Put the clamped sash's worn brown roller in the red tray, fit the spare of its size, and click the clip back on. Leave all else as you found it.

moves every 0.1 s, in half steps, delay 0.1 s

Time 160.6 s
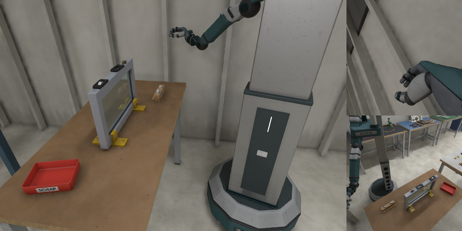C532 R496578633403511521515462591024t515527624i521567625m504566626e591531547

B516500500
B506500504
B504500512
B508500523
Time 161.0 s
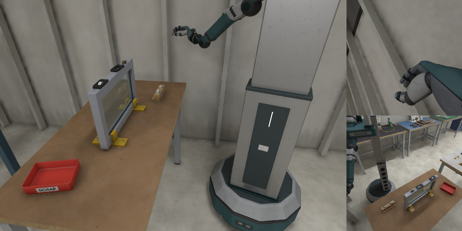C532 R499578641403511520515462591024t515527624i521567625m504566626e595531555

R502500503 B514500534
B519501543
R499500498 B522501552
R498500497 B525501559
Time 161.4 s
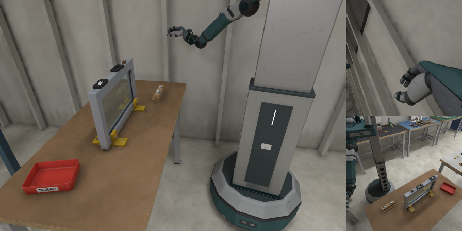C532 R489577633401510511506462592024t515527624i521567625m504566626e592531557

B528502566
B531502573
R500500500 B532502576
B533503578
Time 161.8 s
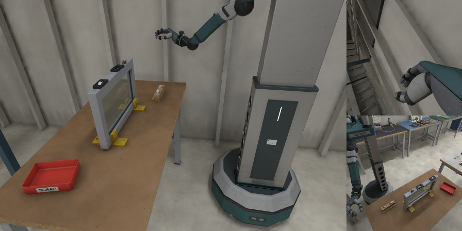C532 R470577614401511491488462592024t515527624i521567625m504566626e586531560

B534503581
B535503579
R500500500500500500500 B534503577
B533503575
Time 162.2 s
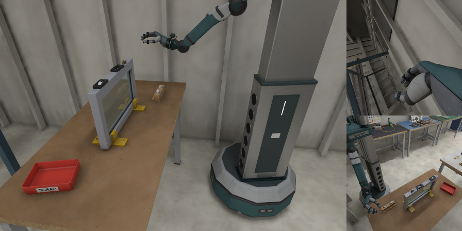C532 R452577587406511468466461586024t515527624i521567625m504566626e578531562

B531502571
R500500500 B528502566
B526502561
B523502553
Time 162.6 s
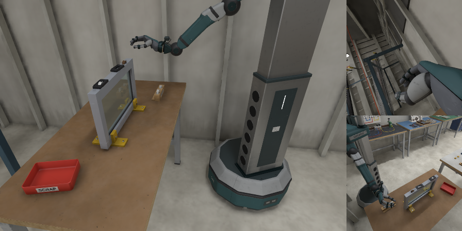C532 R442578560415511448449462577024t515527624i521567625m504566626e570531563

B519501543
B515501534
R501498502 B511501526
B506501516
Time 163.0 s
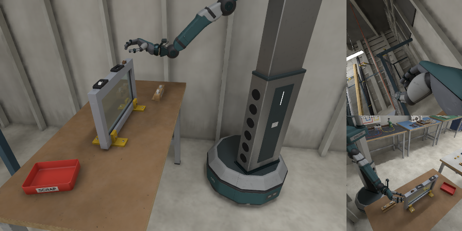C532 R439578543423511437439462569024t515527624i521567625m504566626e565531563

R501500502
hold
hold
hold
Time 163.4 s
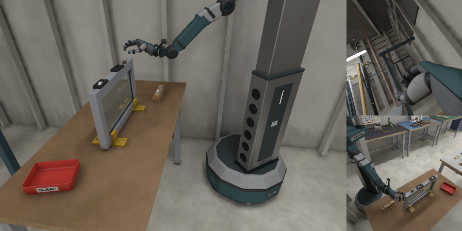C532 R439578539424511435437462567024t515527624i521567625m504566626e564531563

hold
B500500500
hold
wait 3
B501500502
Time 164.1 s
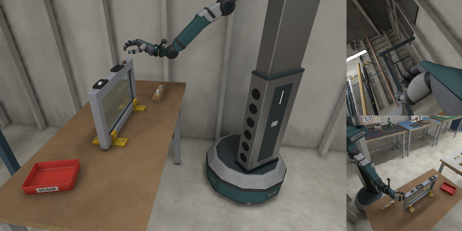C532 R439578539424511435437462567024t515527624i521567625m504566626e564531563

B506500512
B514500530
R500502500 B521501545
R497502500 B525501550
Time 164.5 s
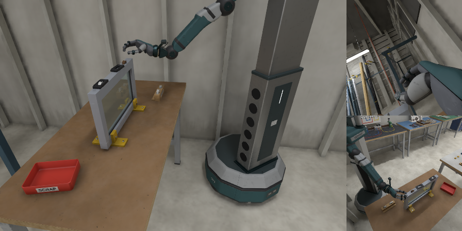C532 R439577535426511433435461566024t515527624i521567625m504566626e563531562

R500500500 B500500500
R501500502
hold
hold
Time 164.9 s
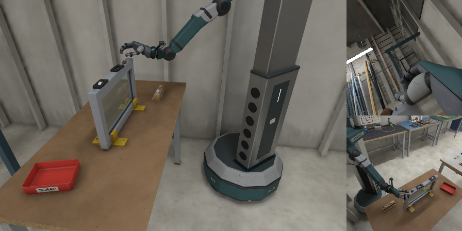C532 R437578531430511430432462563024t515527624i521567625m504566626e561531563

hold
hold
hold
hold
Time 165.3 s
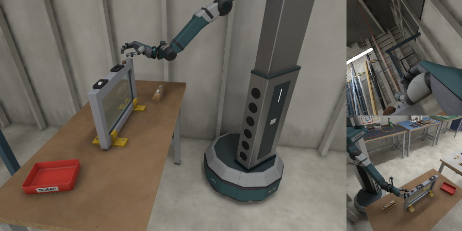C532 R438578528430511429431462562024t515527624i521567625m504566626e561531562

hold
hold
hold
hold
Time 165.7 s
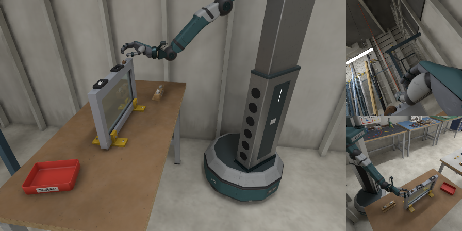C532 R438578528430511429431462562024t515527624i521567625m504566626e561531562

hold
hold
hold
Rt500501500i500499500m500498500
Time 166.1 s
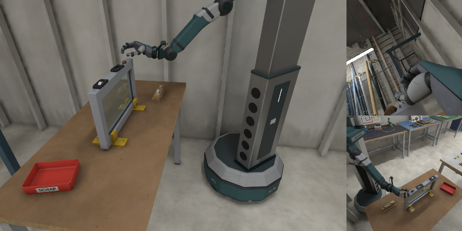C532 R438578528430511429431462562024t515527624i521567625m504566626e561531562

Rt500503500i500498500
Rt501507499i500495499m500497499
Rt500503499i500498499
Rt500506498i500496499m500497499
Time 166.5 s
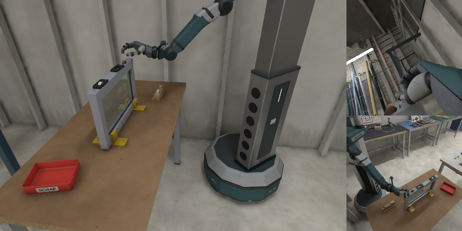C532 R438578528430511429431462562019t515530624i521564625m504564625e561531562

Rt499500500i500500501m500499500
Rt500504499i500497499m500498499
Rt501508498i500494498m500497499
Rt500496501i500501500m500501500
Rt500498501i500501501m500501501
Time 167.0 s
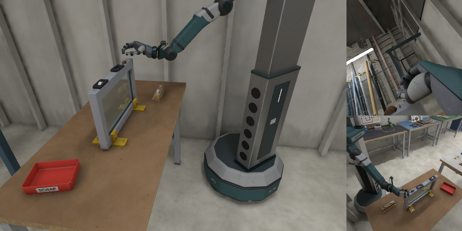C532 R438578528430511429431462562011t515535623i521561624m504562624e561531562

Rt499493502i500504502m500502501
Rm500501501
hold
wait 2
B502500505
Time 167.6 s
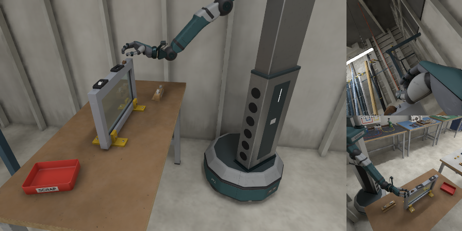C532 R438578528430511429431462562017t515531624i521562626m504563625e561531562

B510500519
R500500500 B518501534
R498500501 B521501539
B517500530
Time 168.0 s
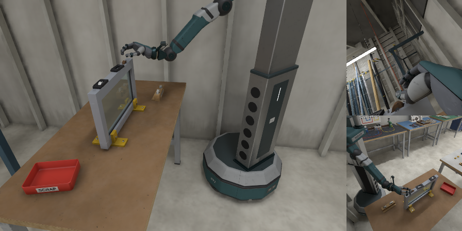C532 R439578520435511425428461558017t515531624i521562626m504563625e559531562

R502500499
R502498499
hold
R501500502
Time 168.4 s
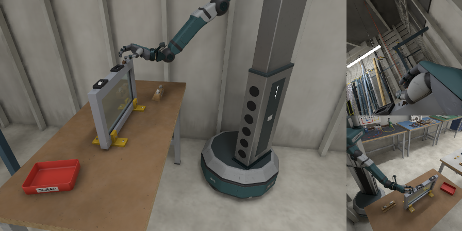C532 R438578515439511422425462554017t515531624i521562626m504563625e556531562

hold
hold
hold
hold
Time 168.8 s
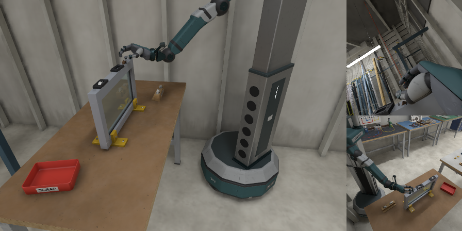C532 R438578515438511422425462554017t515531624i521562626m504563625e557531562

hold
hold
hold
hold
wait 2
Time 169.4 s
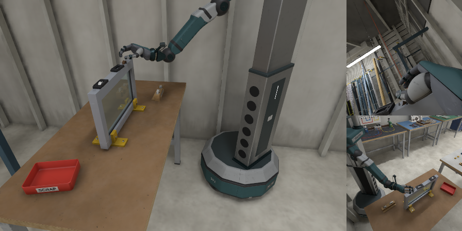C532 R438578515438511422425462554017t515531624i521562626m504563625e557531562

hold
B499500498
B498500497
hold
hold
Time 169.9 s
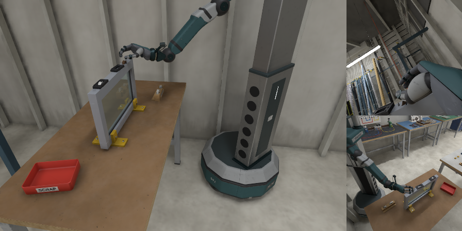C532 R438578515438511422425462554017t515531624i521562626m504563625e557531562

hold
hold
hold
hold
hold
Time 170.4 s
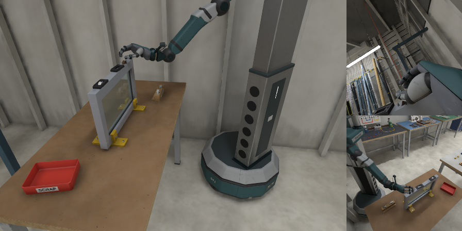C532 R438578515438511422425462554017t515531624i521562626m504563625e557531562

hold
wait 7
R500506500e500506500
R500518500e500518500
R500530500e500530500
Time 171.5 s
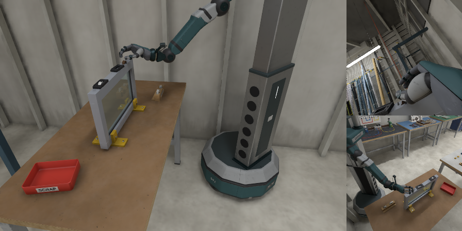C532 R438579515438511422425462554017t515531624i521562626m504563625e557531562

R500530500e501532502
R500518500e501522502
Re500508500
hold
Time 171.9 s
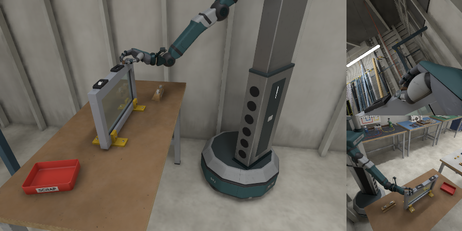C532 R438584515438511422425462554017t515531624i521562626m504563625e557537562

hold
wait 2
R500502500e500502500
R500504500e500504500
hold
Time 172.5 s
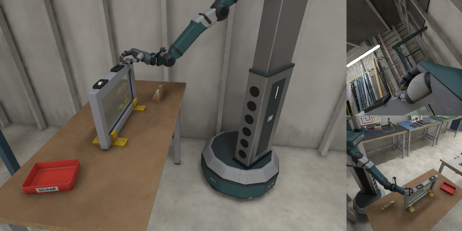C532 R438584515438511422425462554016t516531624i521562626m504563625e557537562

Rt498499501
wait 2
Rt497498500
Rt498505500i500495500m500495500
hold
Rt498506500i500494500m500495500
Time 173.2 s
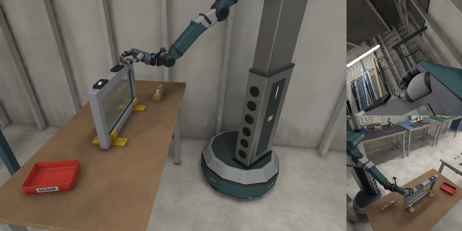C532 R438584515438511422425462554012t517534625i521560626m504560626e557538562

Rt499501500i500494500m500499500
Ri500494500
Rt499504499i500497499m500497499
Rt499509497i500497498m500496498
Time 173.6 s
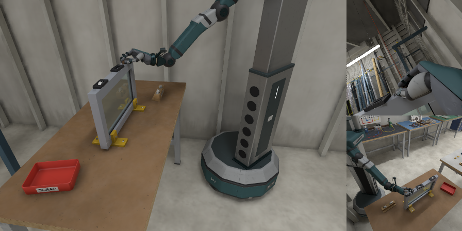C532 R438584515438511422425462554006t516535625i521553626m504560626e557538562

Rt500514495i499495497m500494497
Rt500515495i499494497m500493497
Rt500511496i499496498
Rt499510497
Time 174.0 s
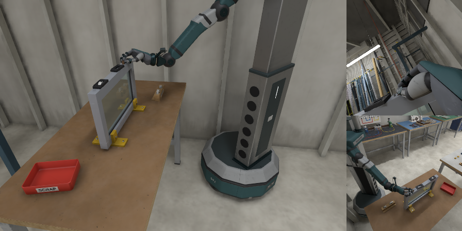C532 R438584515438511422425461554001t517539624i521551624m504560626e557538562

Ri500497499
hold
Rt500512496i500495498m501492497
R500494503e500494500
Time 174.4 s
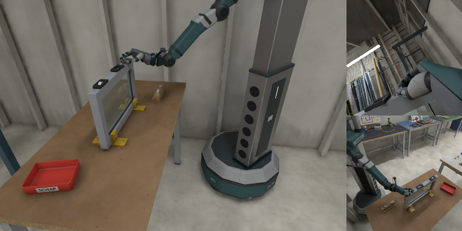C532 R438584515438511422425461554002t516539624i521551624m503560626e557538562

R500484503e500484500
R500478503t499510497i500498499e497478500
R501486502t499508497i500499500m500493497e497486500
hold
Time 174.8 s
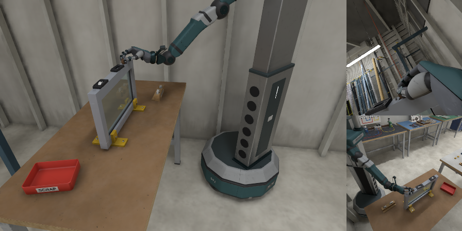C532 R438582515438511422425462554001t517539624i521550624m504559626e557535562

hold
hold
R500494500e500494500
R500482500e500484500
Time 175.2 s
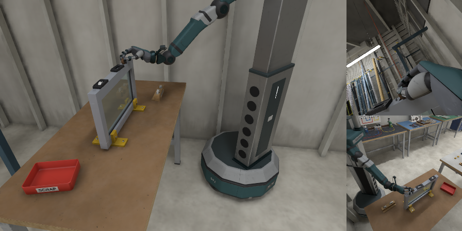C532 R438581515438511422425461554001t516539624i521551624m503559626e557534562

R500476500e500478500
R501484502e500482500
Re500492500
hold
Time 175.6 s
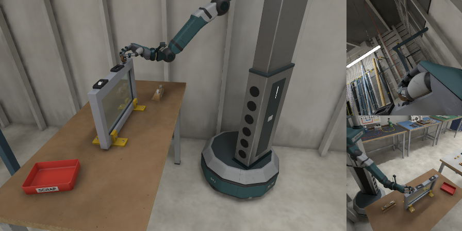C532 R438577515438511422425462554000t517539624i521551624m503559626e557531562

hold
hold
Rt498507498
B491500500
B477500500
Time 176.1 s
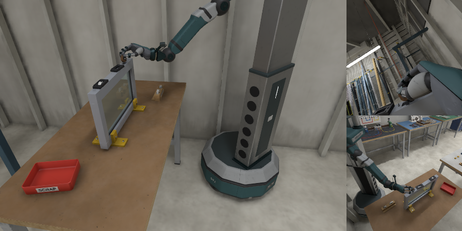C532 R438578515438511422425462554000t516539624i521551624m503559626e557531562

B462500499
B452500499
B445500499
B445500499
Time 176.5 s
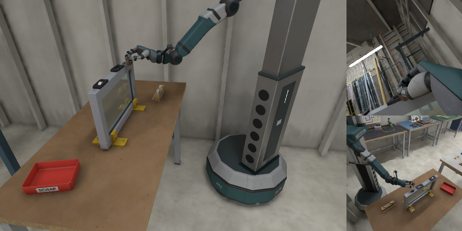C532 R449577501438511422425461554000t516539624i521551624m503559626e566531550

B451500499
B462500499
B476500500
R498500504 B490500499
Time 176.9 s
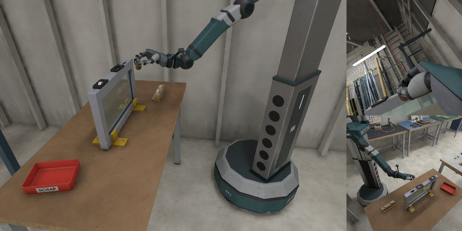C532 R461577486438511422426461554000t516539624i521551624m503559626e578531534

B495500495
B492500488
B485500480
B479501473
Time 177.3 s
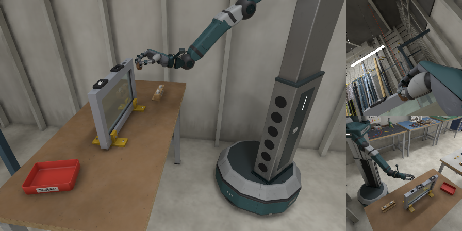C532 R461578488436511424427462556000t516539624i521551624m503559626e581531532

R500498500 B474501465
R500500500 B500500500
hold
hold
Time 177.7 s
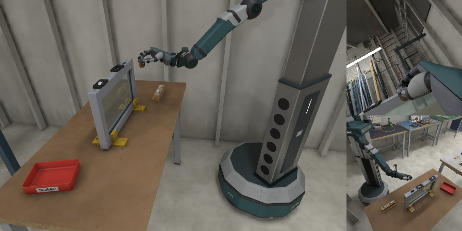C532 R464577489433511426429461559000t516539624i521551624m503559626e585531530

R494502512
hold
hold
hold
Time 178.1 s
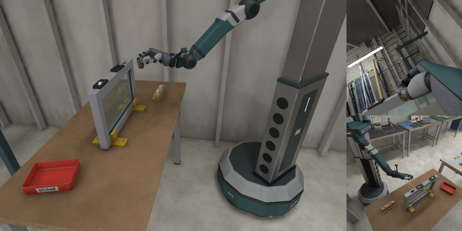C532 R463577490434511426429461558000t516539624i521551624m503558626e584531531

hold
hold
hold
hold
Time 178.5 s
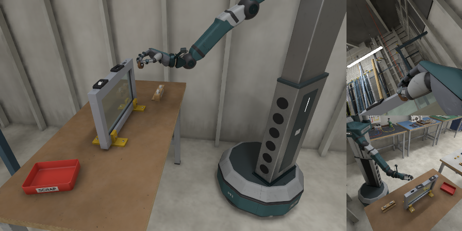C532 R462577491434511426429461558000t516539624i521551624m503558626e584531531

Rt497507498m501493497
hold
hold
hold
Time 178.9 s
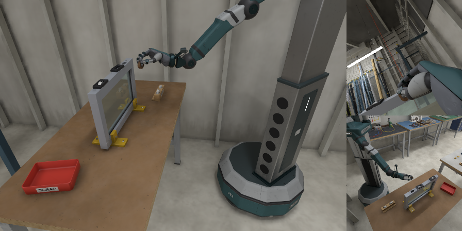C532 R462577491434511426429462558001t516539625i521550624m503558626e584531531

hold
B499500498
B495500492
B488500484
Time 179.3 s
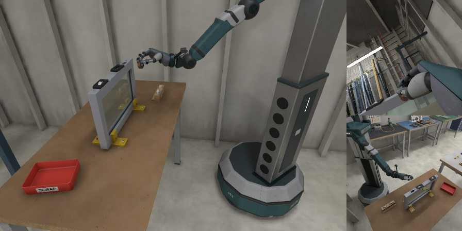C532 R462577491434511426429462559001t516539625i521550624m503558626e584531531

B482500476
R502500499 B476501468
B471501460
R500500503 B465501454
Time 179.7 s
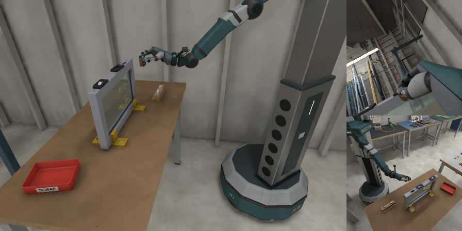C532 R463577498429511431433462563001t516539625i521550624m503558626e587531529

R502500499 B500500500
hold
R492504513
hold
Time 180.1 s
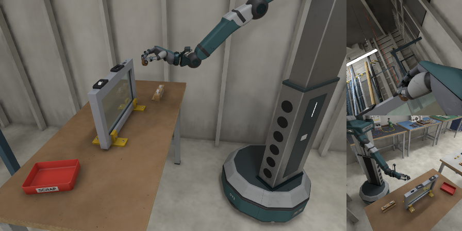C532 R465577499427511433435461565001t516539625i521550624m503558626e589530527

hold
hold
hold
hold
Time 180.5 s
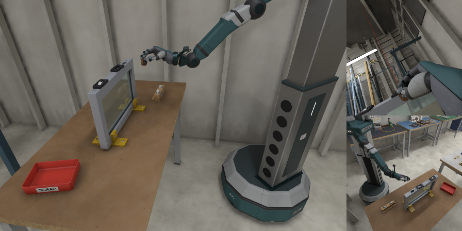C532 R465577500427511433435461565001t516539625i521550624m503558626e589531528

hold
hold
hold
hold
